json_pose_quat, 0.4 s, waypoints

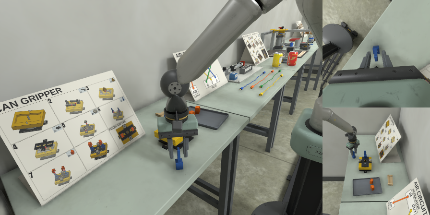R 439 -344 857, 0 0 -100, 71 -71 0, 32. Camera 804 -42 1229, -65 -64 -41, -67 73 -8
{"arm": {"position": [0.439, -0.344, 0.857], "rotation": [0.001, -0.923, -0.384, -0.001], "gripper": 0.032}}

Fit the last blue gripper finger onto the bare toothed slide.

{"arm": {"position": [0.439, -0.345, 0.843], "rotation": [0.001, -0.924, -0.383, -0.002]}}
